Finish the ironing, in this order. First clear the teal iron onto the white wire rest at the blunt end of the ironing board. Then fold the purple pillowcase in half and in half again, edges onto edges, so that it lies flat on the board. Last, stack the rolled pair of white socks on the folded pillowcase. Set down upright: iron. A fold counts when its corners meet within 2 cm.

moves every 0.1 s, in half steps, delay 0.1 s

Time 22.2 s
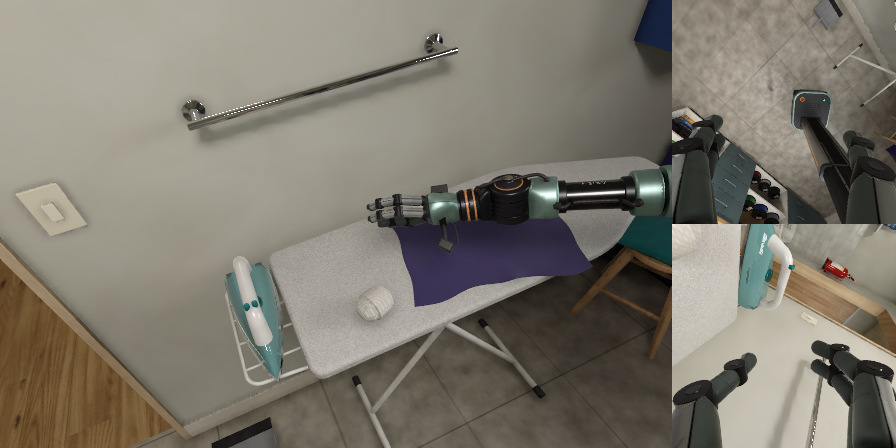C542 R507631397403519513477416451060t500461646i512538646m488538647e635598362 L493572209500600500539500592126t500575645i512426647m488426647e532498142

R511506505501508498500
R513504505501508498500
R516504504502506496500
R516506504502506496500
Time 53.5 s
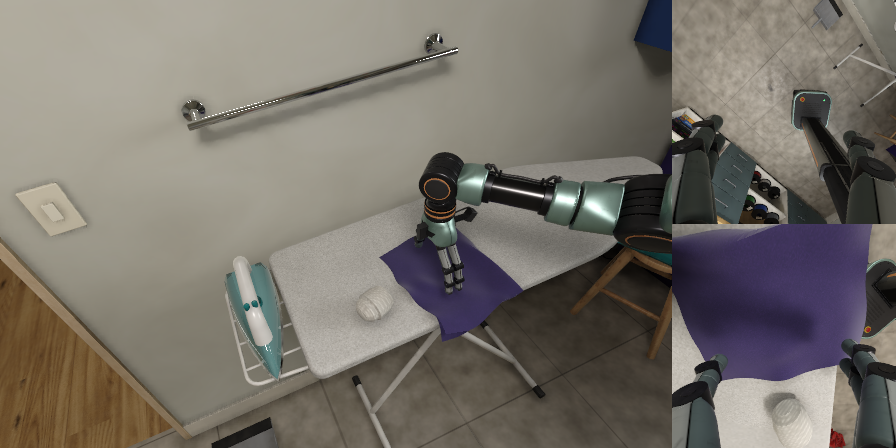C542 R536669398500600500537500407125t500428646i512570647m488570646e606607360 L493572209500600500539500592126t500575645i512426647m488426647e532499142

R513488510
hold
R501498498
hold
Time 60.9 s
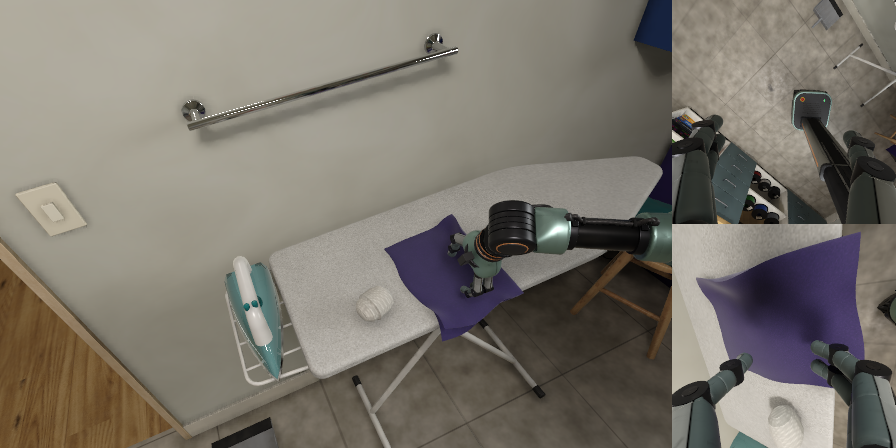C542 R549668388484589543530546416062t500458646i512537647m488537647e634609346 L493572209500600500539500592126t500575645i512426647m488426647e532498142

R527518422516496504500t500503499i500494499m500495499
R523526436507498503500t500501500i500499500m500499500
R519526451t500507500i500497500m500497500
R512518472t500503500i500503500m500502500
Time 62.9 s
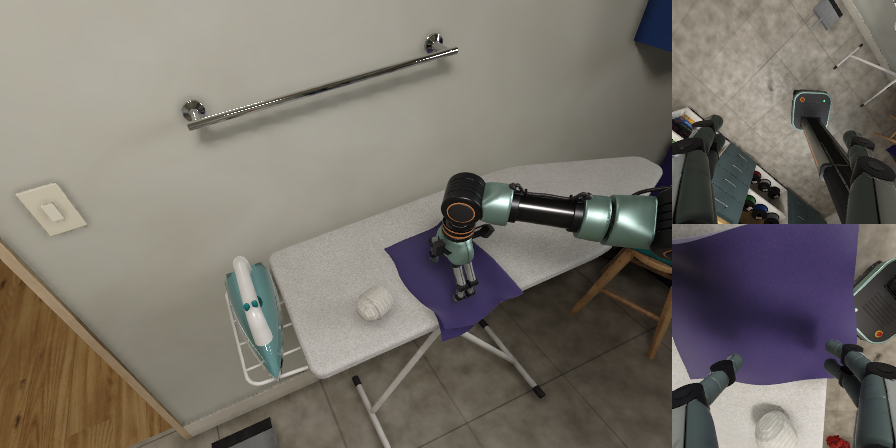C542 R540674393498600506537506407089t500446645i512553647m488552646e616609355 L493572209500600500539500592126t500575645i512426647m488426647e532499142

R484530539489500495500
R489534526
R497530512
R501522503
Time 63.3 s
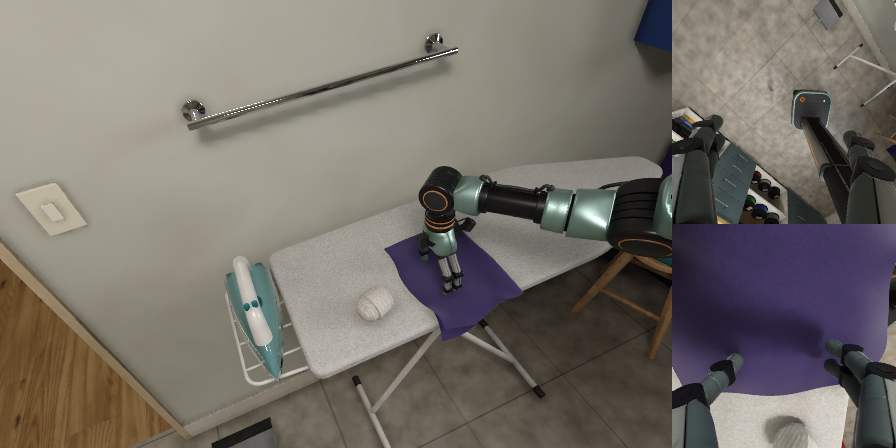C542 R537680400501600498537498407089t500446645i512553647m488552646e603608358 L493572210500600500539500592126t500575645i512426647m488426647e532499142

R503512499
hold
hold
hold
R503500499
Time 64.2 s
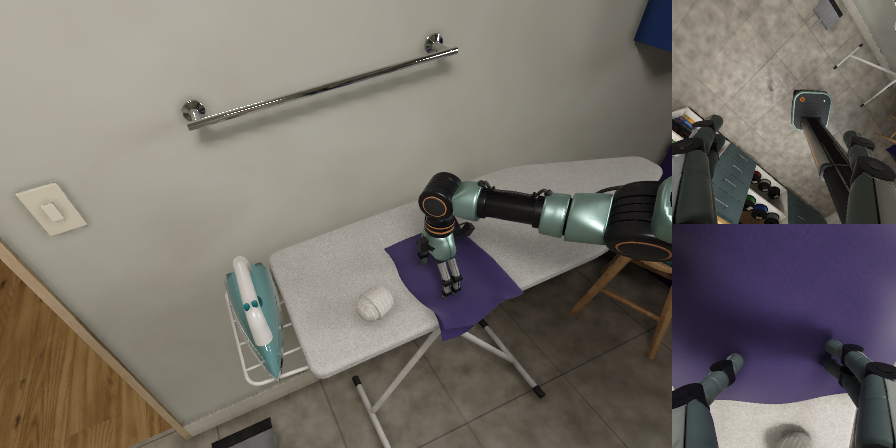C542 R537683400501600499537499407090t500446645i512553647m488552646e601609357 L493572209500600500539500592126t500575645i512426647m488426647e532498142

R506502485
R508502486m500502501
R508502486i500502500
R507502488m500503500
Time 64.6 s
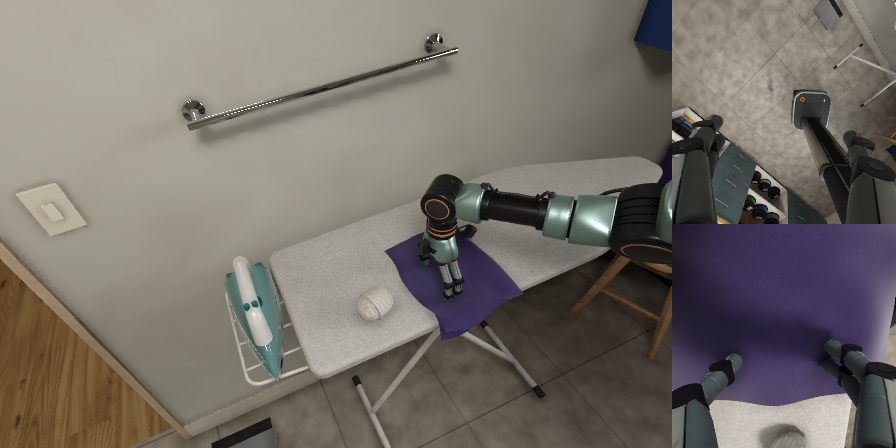C542 R538683398501600499537499407089t500445645i512552647m488551647e603609357 L493572209500600500539500592126t500575645i512426647m488426647e532498142

hold
Rm500505500
Rm500505500
Rm500505500
R503498499t500503501i500499500m500502500
R503486499t500511501i500490500m500491500
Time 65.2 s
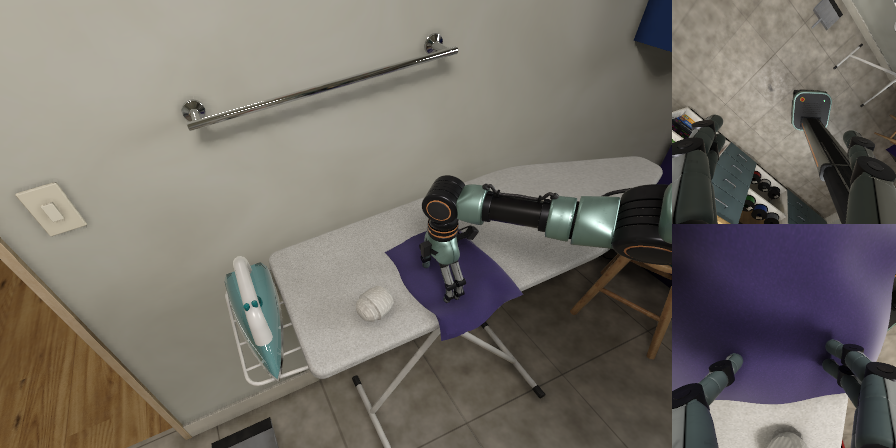C542 R538683397501600499537499407090t500446645i512553647m488551647e604609356 L493572209500600500539500592126t500575645i512426647m488426647e532499142

R503468497502500501500t500513500i500489500m500489500
R508456491507500503500i500489500m500489500
R516456478517500507500i500489500m500490500
R525466467526500511500t500503500i500495500m500495500
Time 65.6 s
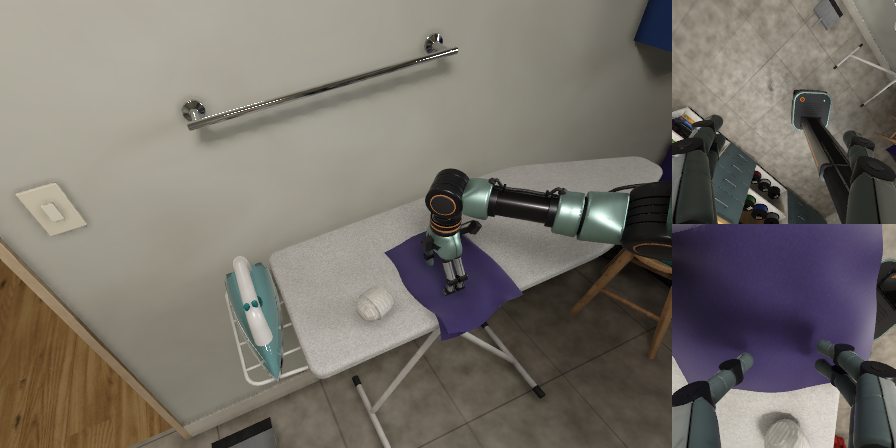C542 R539677396500600503537503407067t500458646i512542647m488541647e607609357 L493572209500600500539500592126t500575645i512426647m488426647e532499142

R531476459531500513500t500504500i500495500m500496500
R532484455535500515500t500504500
R532486455537500516500i500497500m500497500
R532488455539500516500t500501500i500499500m500499500
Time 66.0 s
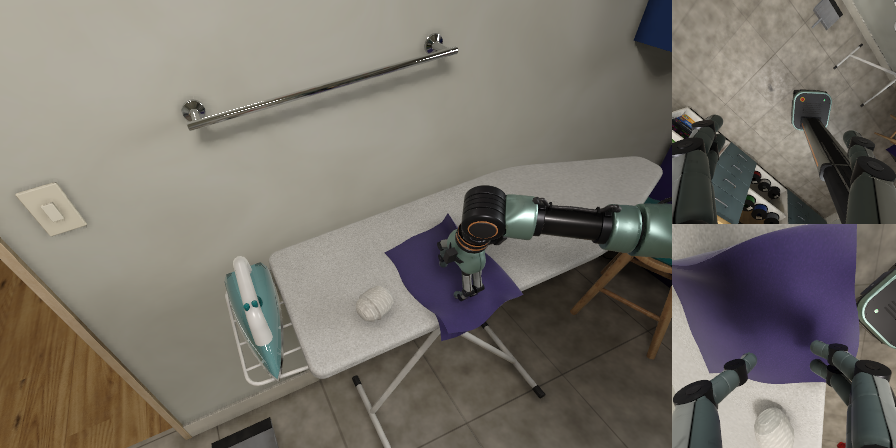C542 R545672388490596525536527411058t500462646i512536647m488536647e624610350 L493572209500600500539500592126t500575645i512426647m488426647e532498142

R532488455538500514500t500501500
R532496451532500511500t500501500
R534508441526500511500
R531518443517500507500
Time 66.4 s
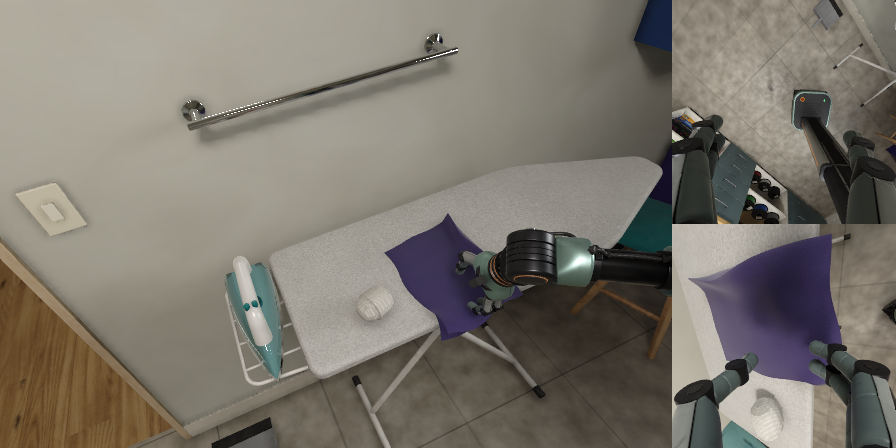C542 R551670379481586547532551420056t500463646i512536647m488536647e637612332 L493572209500600500539500592126t500575645i512426647m488426647e532498142

R524520454
R514514473
hold
hold
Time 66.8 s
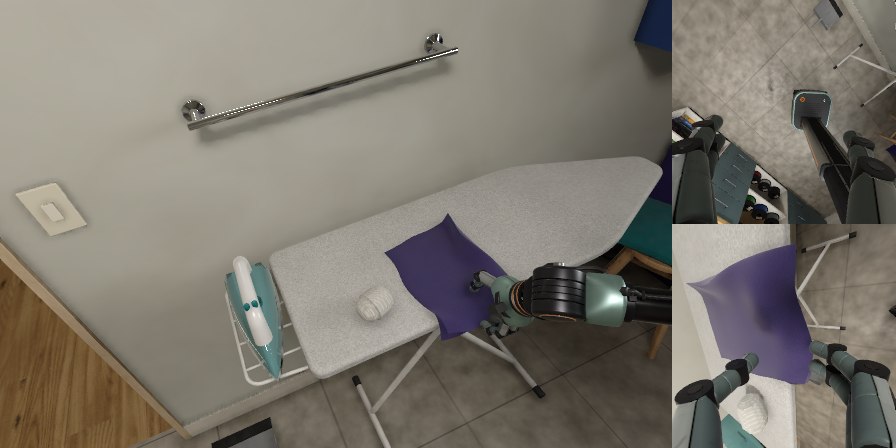C542 R555674371479583552531556423056t500463646i512536647m488536647e641612316 L493572209500600500539500592126t500575645i512426647m488426647e532498142

hold
hold
hold
R500520500
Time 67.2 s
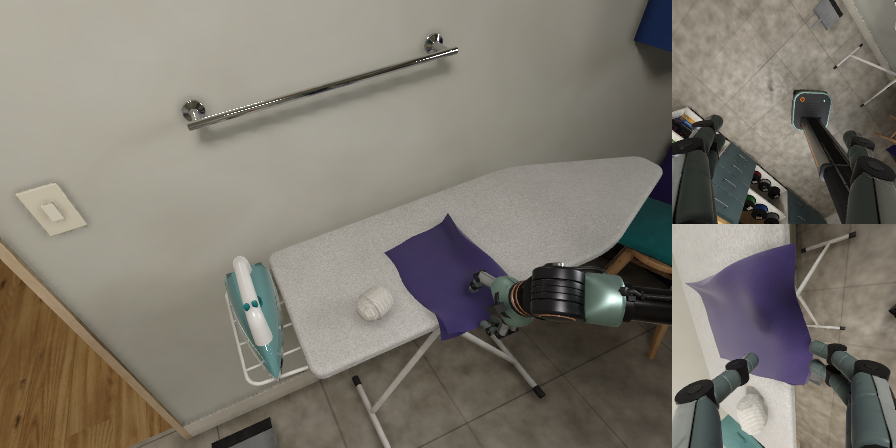C542 R555674371479583552531556423056t500463646i512536647m488536647e641612315 L493572209500600500539500592126t500575645i512426647m488426647e532498142

R500540500
R499554502
R498556504
R496540514
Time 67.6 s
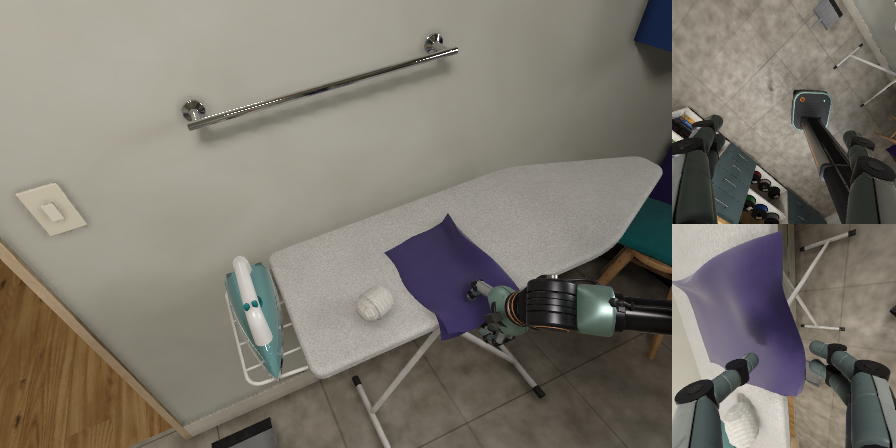C542 R554681371479583552531556423056t500463646i512536647m488536647e639613314 L493572209500600500539500592126t500575645i512426647m488426647e532498142

R492522523
R491506531
R491500531
R492498529
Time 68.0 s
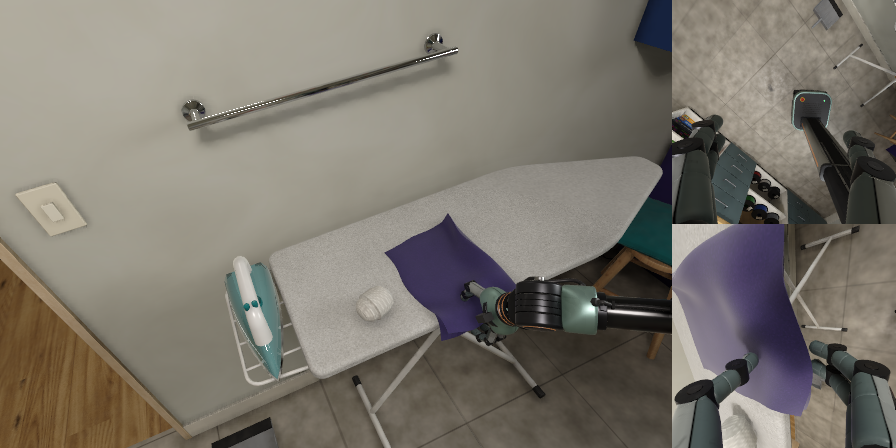C542 R552687376479583552531556423056t500463646i512536647m488536647e636614318 L493572209500600500539500592126t500575645i512426647m488426647e532498142

R491498527
R495498517
hold
hold
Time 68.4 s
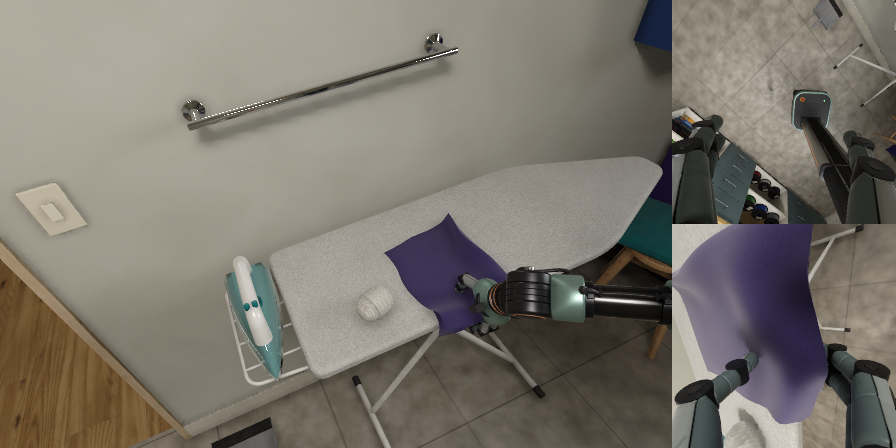C542 R551687381479583552531556423056t500463646i512536647m488536647e634615323 L493572209500600500539500592126t500575645i512426647m488426647e532498142

hold
R503494499t500504500i500496500m500495500
R503490497t500505500i500495500
R504488495t500505500i500495500m500494500
R502488494t500505500i500495500m500494500
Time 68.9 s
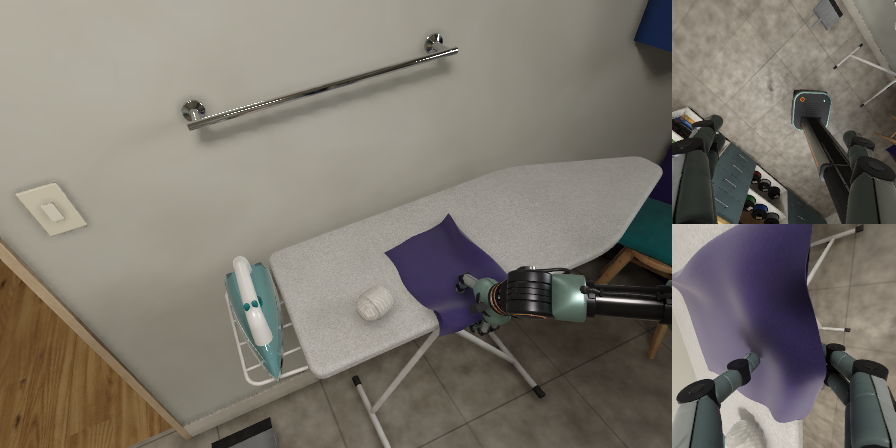C542 R551686380479583552531556423050t500466646i512533647m488533647e634614323 L493572209500600500539500592126t500575645i512426647m488426647e532498142

R502488494t500505500i500494500m500494500
R504488495t500505500i500494500m500494500
R504488495t500505500i500494500m500494500
R504488495t500505500i500494500m500494500
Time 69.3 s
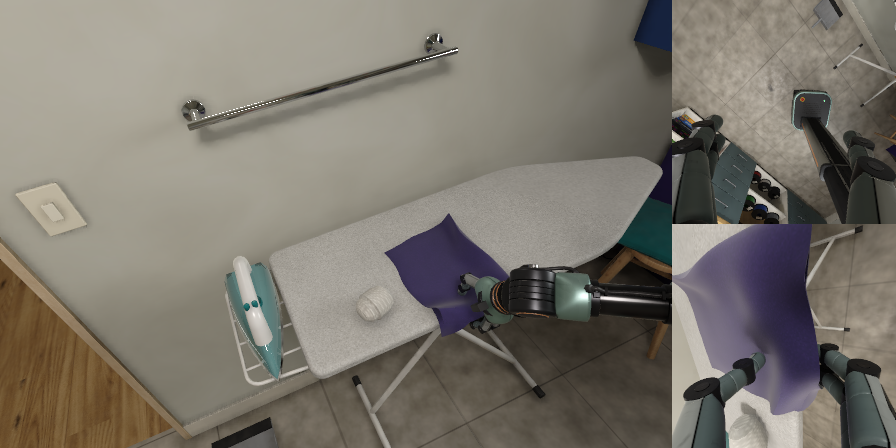C542 R551683379479583552531556423038t500472646i512527647m488526647e635614322 L493572209500600500539500592126t500575645i512426647m488426647e532498142

R504490495t500505500i500494500m500494500
R503492497t500505500i500494500m500494500
Rt500505500i500494500m500494500
Rt500505500i500494500m500493500
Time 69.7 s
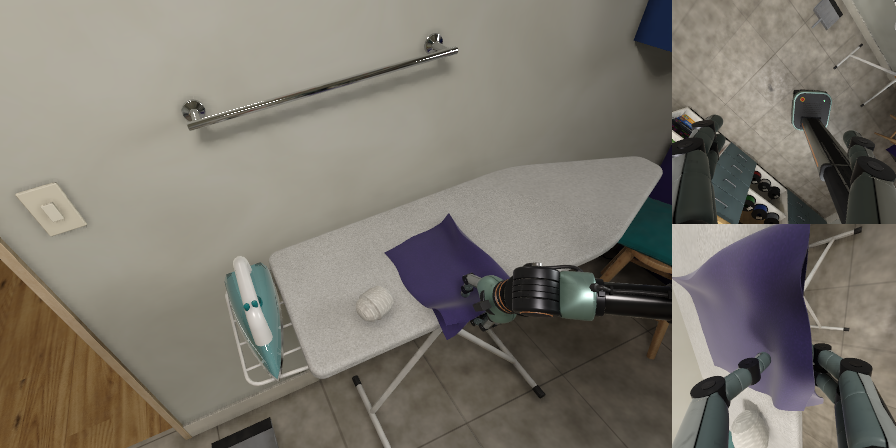C542 R552682378479583552531556423025t500478646i512520647m488519647e636614322 L493572209500600500539500592126t500575645i512426647m488426647e532498142

Rt500505500i500494500m500493500
Rt500505500i500494500m500493499
Rt500505500i500494500m500493499
Rt500505500i500494500m500494500
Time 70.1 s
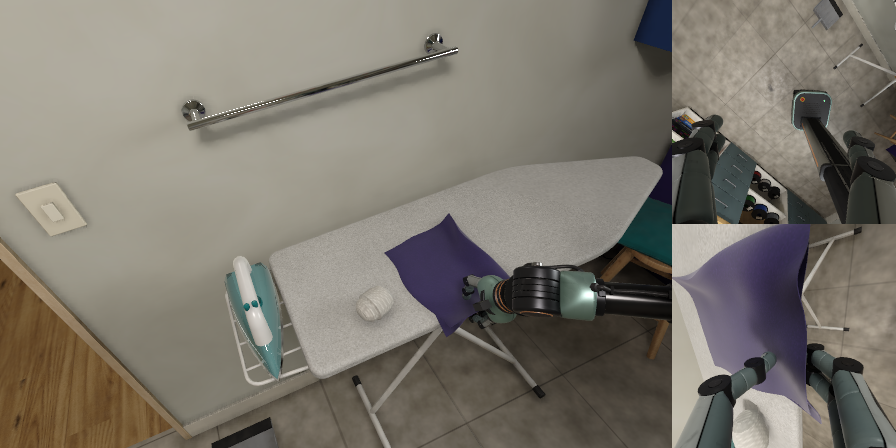C542 R552681378479583552531556423012t500484646i512513647m488512647e636614322 L493572209500600500539500592126t500575645i512426647m488426647e532498142

Rt500505500i500494500m500495500
Rt500505500i500494500m500495500
Rt500506499i500493499m500494499
Rt500507499i500492499m500494499
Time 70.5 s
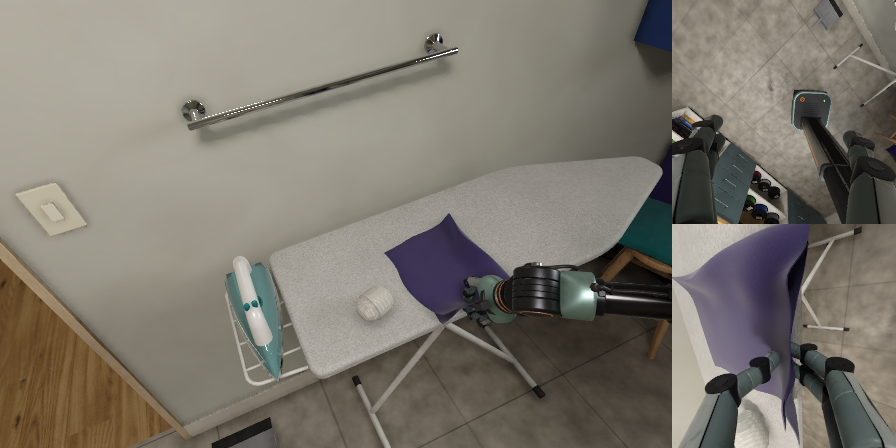C542 R552681378479583552531556423002t500488646i512508647m488507647e636614322 L493572209500600500539500592126t500575645i512426647m488426647e532498142

Rt500506498i500495498m500495498
Rt500511495i500491496m500491496
Rt500515493i500488494m500488494
Rt500516493
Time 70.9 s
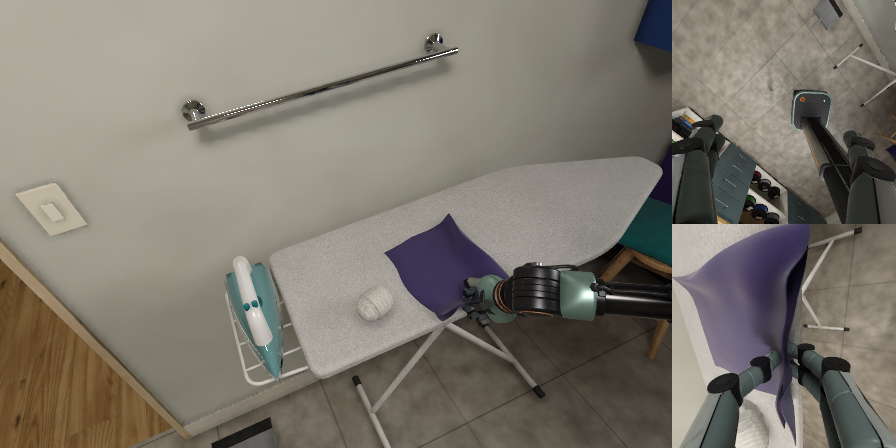C542 R551681378479583552531556423001t500488647i512506648m488506648e636614322 L493572209500600500539500592126t500575645i512426647m488426647e532498142

hold
R503500499m500488495
hold
R501494503494500498500
R499488506489500495500
R498482510483500493500
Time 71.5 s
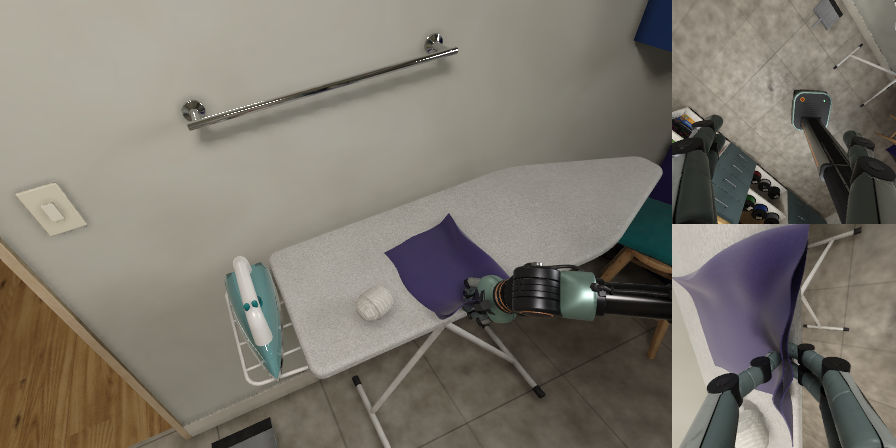C542 R552681378480584551531555422000t500488647i512506648m488505648e636613322 L493572209500600500539500592126t500575645i512426647m488426647e532498142

R498482510482498492500
R499482513482498492500
R496482514482500492500
R496482514480500491500
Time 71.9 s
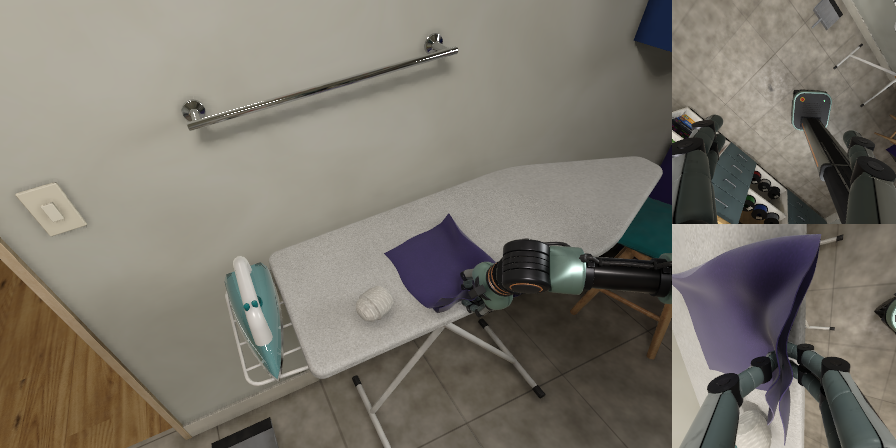C542 R551678380484590541534544417000t500489647i512505647m488505648e635612332 L493572209500600500539500592126t500575645i512426647m488426647e532498142

R496482514479500493500
R496482516479500493500
R496482516482502492500
R496480516482500492500
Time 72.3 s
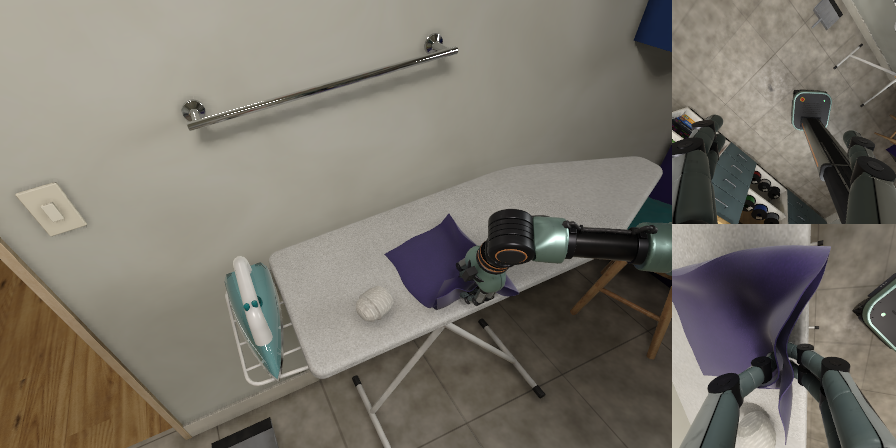C542 R550675383489596527536529412000t500489647i512504647m488505648e632610344 L493572209500600500539500592126t500575645i512426647m488426647e532498142

R496480516482500492500
R495482517481500494500
R495482517481500494500
R494480519480500491500
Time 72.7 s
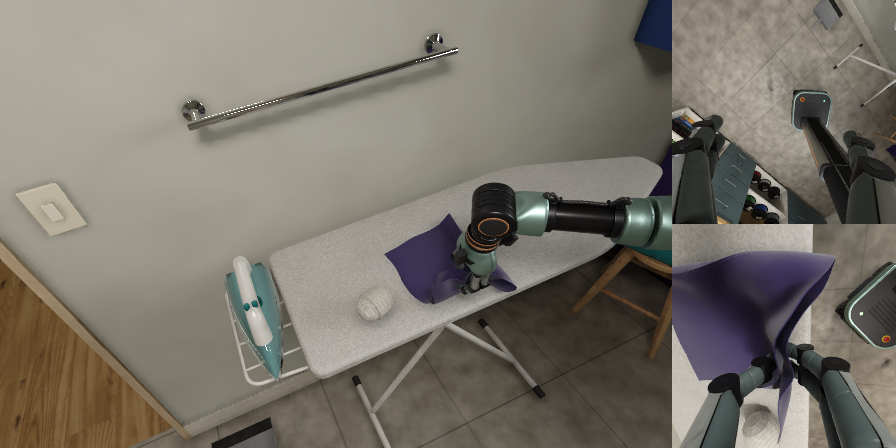C542 R549671386494599515537516409000t500489646i512504647m488505648e627607353 L493572209500600500539500592126t500575645i512426647m488426647e532498142

R494478519480500491500
R493478521482500492500
R493478521482500492500
R493478521481500494500
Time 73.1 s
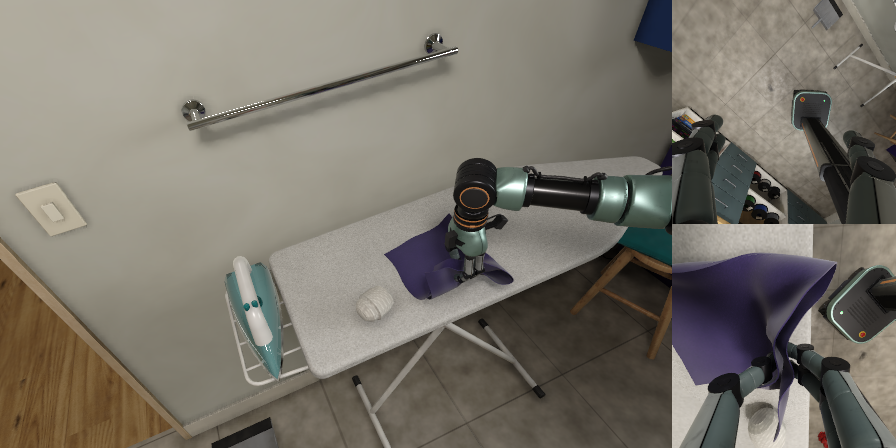C542 R547667390500600501538500407000t500489646i512504647m488505648e621604361 L493572209500600500539500592126t500575645i512426647m488426647e532498142

R492478523481500494500
R492478525482500492500
R490478528482500492500
R488482534482500492500
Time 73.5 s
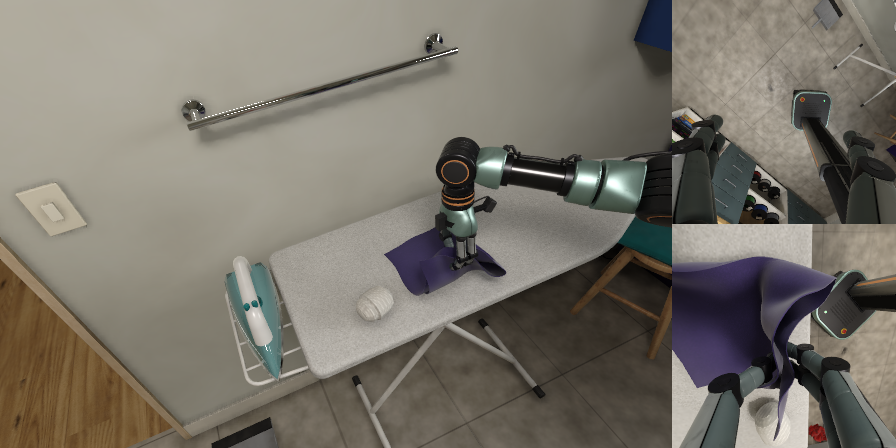C542 R545663394505599487537486408000t500489646i512505647m488505648e613602366 L493572209500600500539500592126t500575645i512426647m488426647e532498142

R486484538483500493500
R485490539485500494500
R487496536489500495500
R492498523
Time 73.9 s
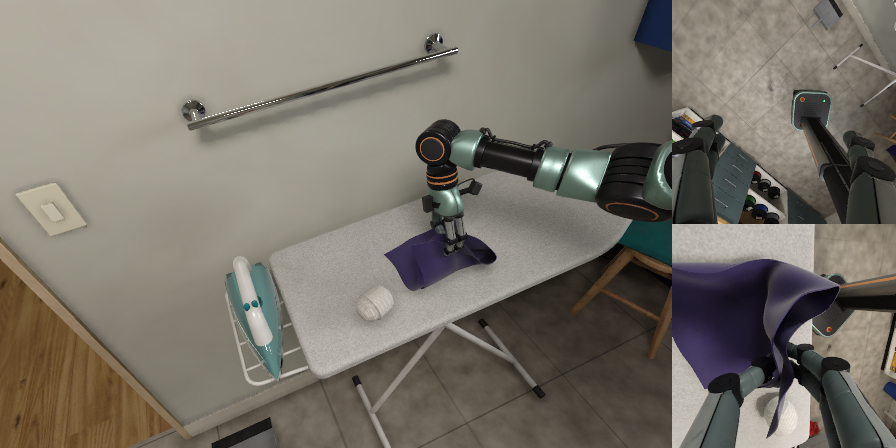C542 R542660402510596475536472411000t500489646i512505647m488505648e600600369 L493572209500600500539500592126t500575645i512426647m488426647e532499142

hold
R503498499500500500500
hold
hold
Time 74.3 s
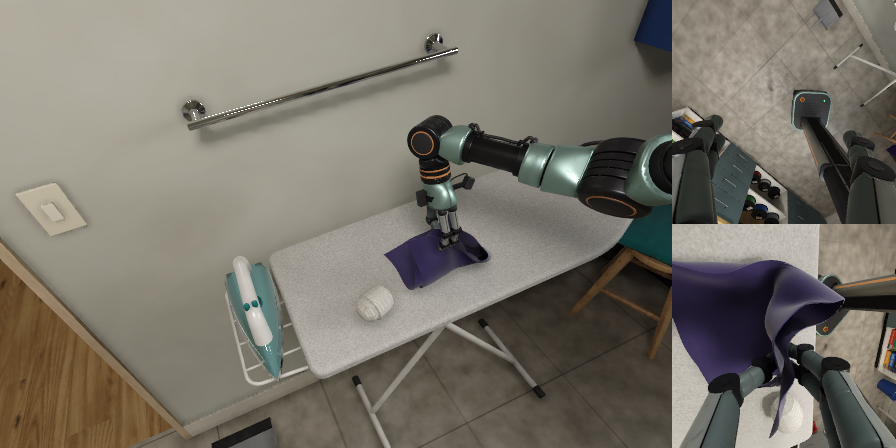C542 R541660405512595472536469412000t500489646i512505647m488505648e595598370 L493572209500600500539500592126t500575645i512426647m488426647e532499142

hold
Rt500514494
hold
hold
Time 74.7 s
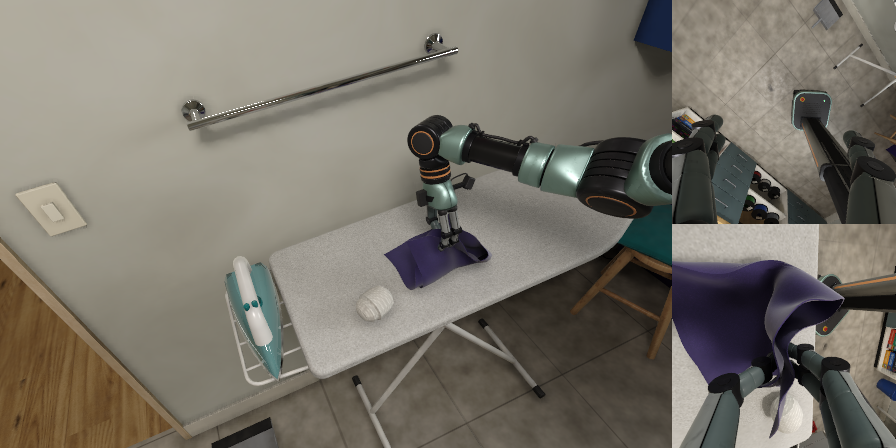C542 R541660405512595472536469412000t500489646i512505647m488505648e595598370 L493572209500600500539500592126t500575645i512426647m488426647e532499142

hold
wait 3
R503498499
R504498495506498502500
R507498490513496505500
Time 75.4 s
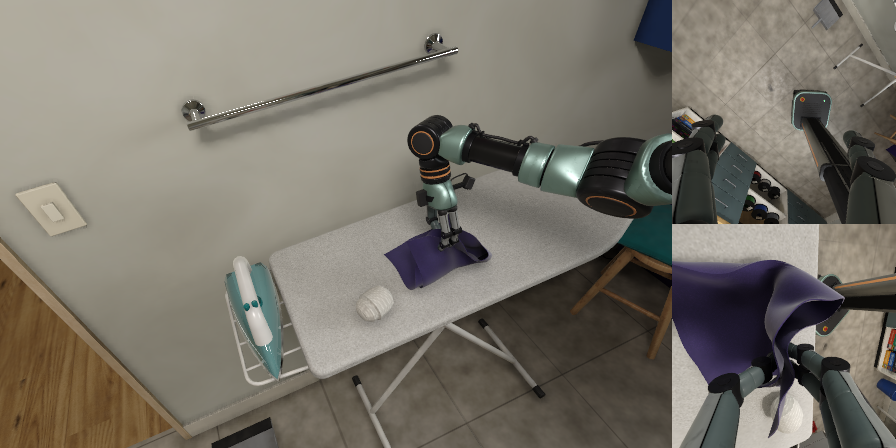C542 R541660405511595472536470412000t500489646i512505647m488505648e595598370 L493572209500600500539500592126t500575645i512426647m488426647e532499142

R508498486517494507500
R510498487518494508500
R510498487518494510500
R509500484518494510500
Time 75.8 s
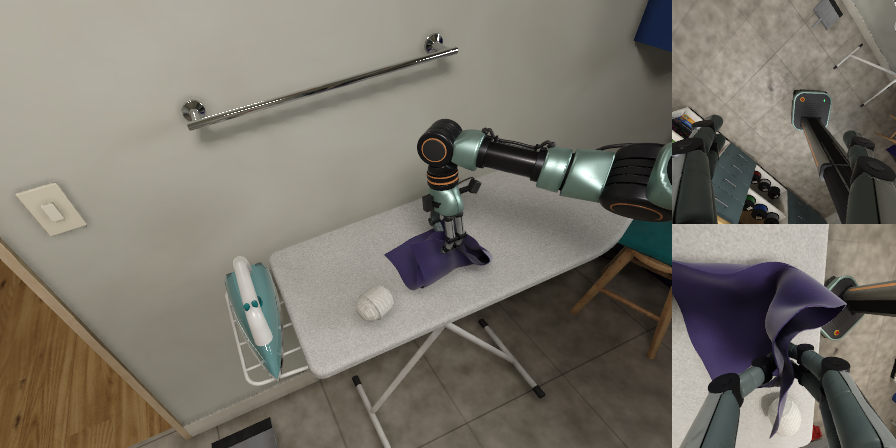C542 R542660403508598482540480410000t500489646i512505647m488505648e603600369 L493572209500600500539500592126t500575645i512426647m488426647e532499142

R508500486518494508500
R508500486518494508500
R508500486518494510500
R509502484518494510500
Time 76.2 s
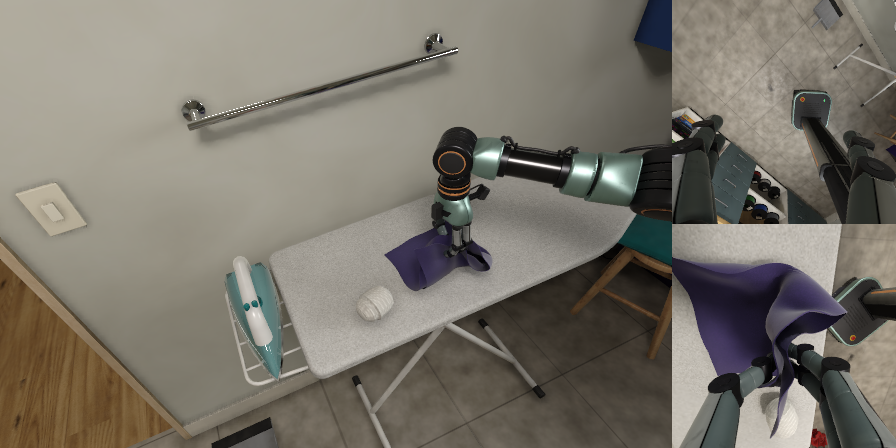C542 R544660400502600497545497411000t500489646i512505647m488505648e613601367 L493572209500600500539500592126t500575645i512426647m488426647e532498142

R510504482518496510500
R510506482518496510500
R510508482518494510500
R510510481518494510500
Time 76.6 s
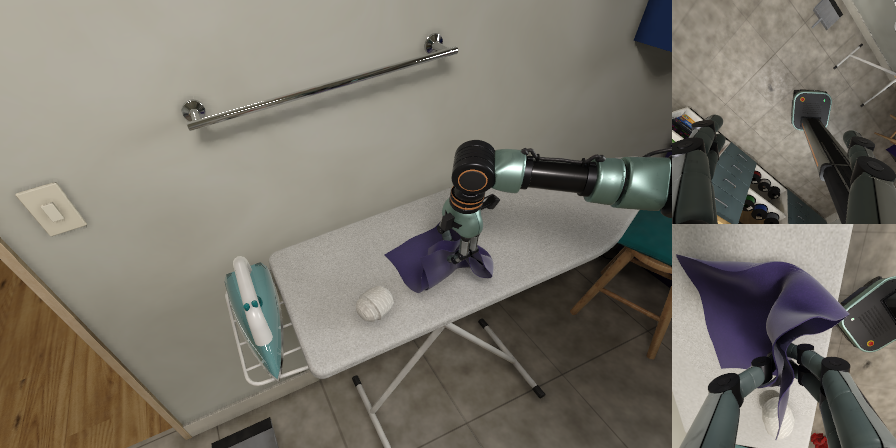C542 R545662397495599510548511413000t500489646i512505647m488505648e622601365 L493572209500600500539500592126t500575645i512426647m488426647e532498142

R510510481517494512500
R510510481517496512500
R510510482516496509500
R508508486514496508500
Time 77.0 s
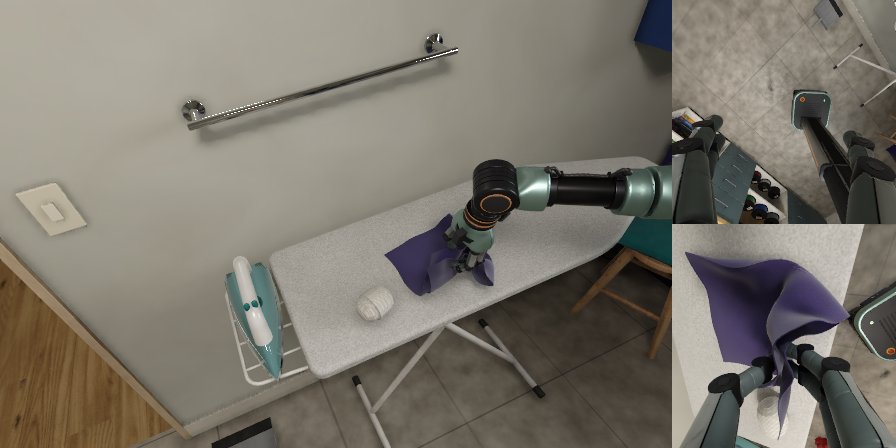C542 R547664394487597522550525417000t500489646i512504647m488505648e630601361 L493572209500600500539500592126t500575645i512426647m488426647e532498142

R506504492
hold
hold
hold
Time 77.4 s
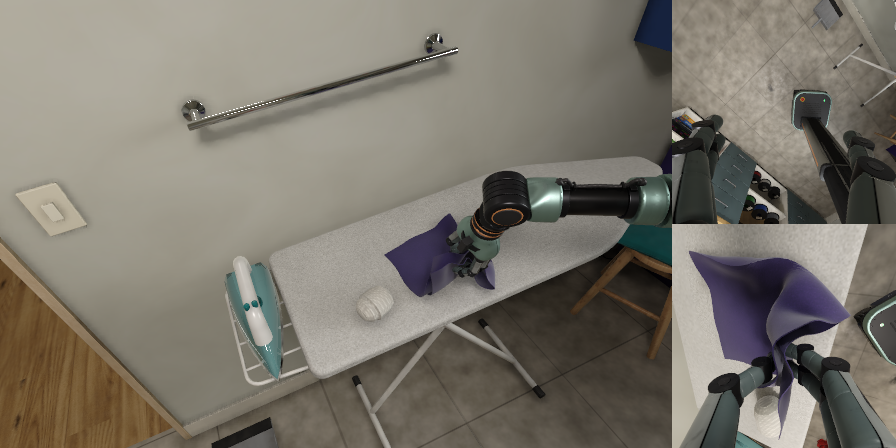C542 R547665392484595526550531419000t500489646i512504647m488505648e634601358 L493572209500600500539500592126t500575645i512426647m488426647e532498142

R504508491507502503500
R507514483513506505500
R510520476516508509500
R509520473518508510500
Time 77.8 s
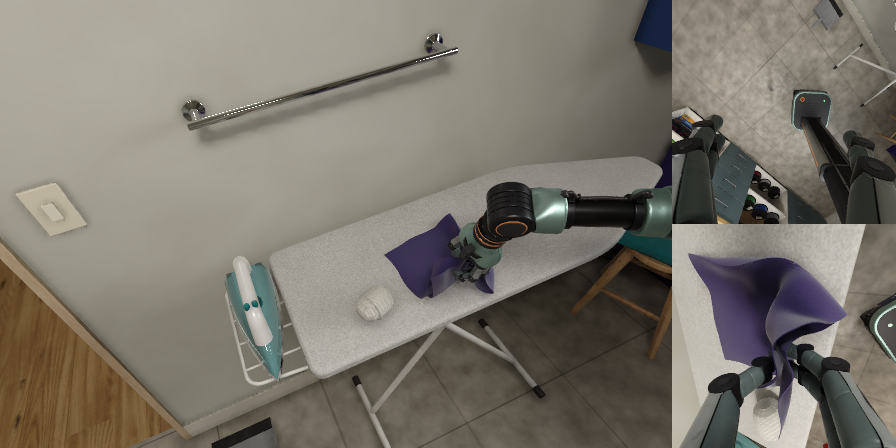C542 R548667391482593532547536420000t500489646i512504647m488505648e635604354 L493572209500600500539500592126t500575645i512426647m488426647e532498142

R510524472518508510500
R509522473518508510500
R508524475518508510500
R508522477517508507500
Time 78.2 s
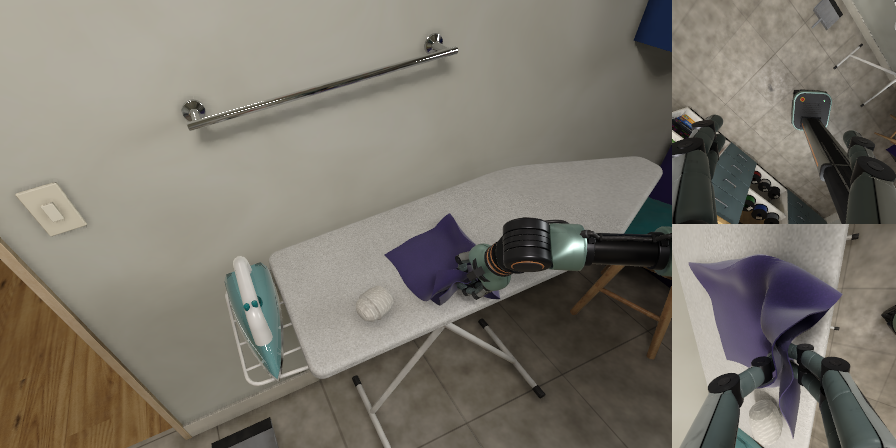C542 R549672385478587544540549423000t500489646i512504647m488505648e638609340 L493572209500600500539500592126t500575645i512426647m488426647e532498142

R509522480515508506500
R510522482515506506500
R510522482515506506500
R510522482515506506500
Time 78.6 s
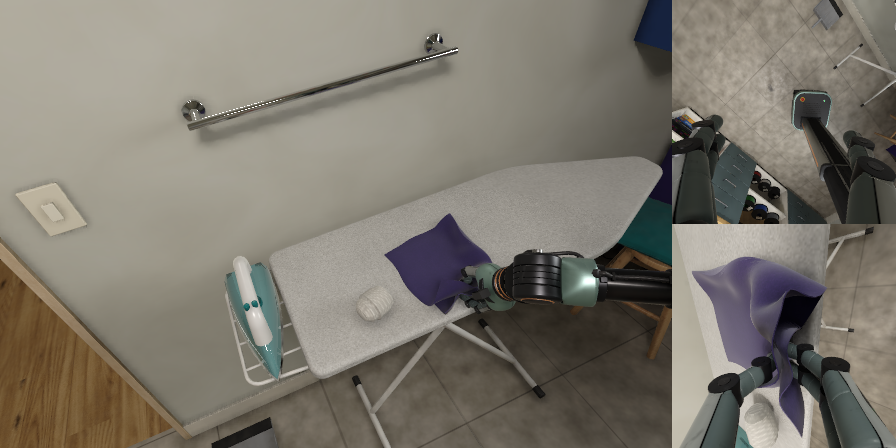C542 R551677382476581554533559427000t500489646i512504647m488505648e638612326 L493572209500600500539500592126t500575645i512426647m488426647e532498142

R509520484513506505500
R506518485511504505500
R503508493507502503500
R503504497
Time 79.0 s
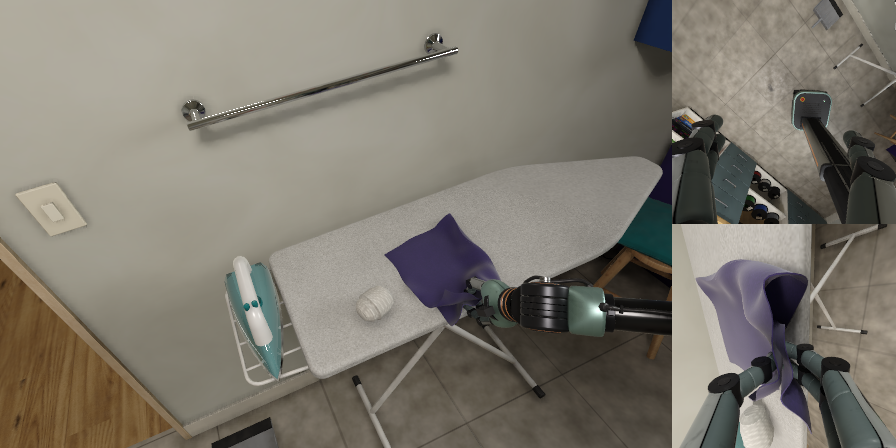C542 R552680379476575561529566431000t500489647i512504647m488505648e637613316 L493572209500600500539500592126t500575645i512426647m488426647e532498142

hold
hold
hold
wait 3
R502498501499494502500
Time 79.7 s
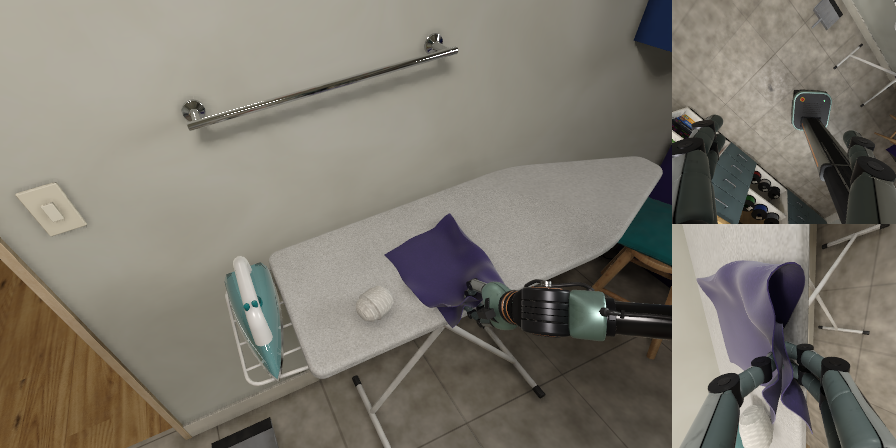C542 R552681378475574562528567431000t500489647i512504647m488506648e637614315 L493572209500600500539500592126t500575645i512426647m488426647e532498142

R502498501499488502500
R504498502500484500500
R504498502500482500500
R504498502500482500500
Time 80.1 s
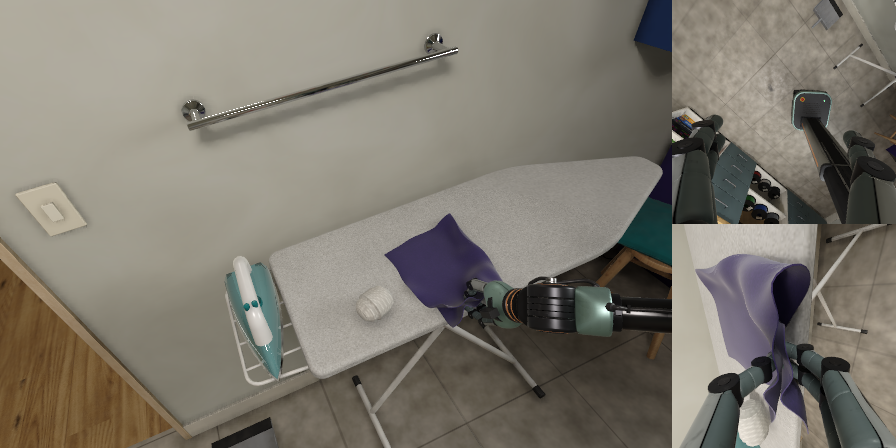C542 R552681379471574561533567433000t500489647i512504647m488506648e639612317 L493572209500600500539500592126t500575645i512426647m488426647e532498142

R503498499499482502500
R502498501499480502500
R502498501500480500500
R504498502500482500500
